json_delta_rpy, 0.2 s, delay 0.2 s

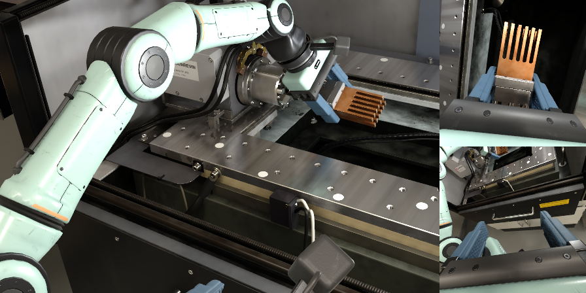R 263 -62 1179, 31 77 -56, 79 -54 -29, 94. L 534 576 1000, 56 7 -83, -62 -62 -48, 58. Camera 207 -373 1546, 9 84 -53, 98 -16 -10

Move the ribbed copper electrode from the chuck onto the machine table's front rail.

{"right": {"position": {"x": -0.1, "y": 0.0, "z": 0.0}}, "left": {"grip": 0.51}}
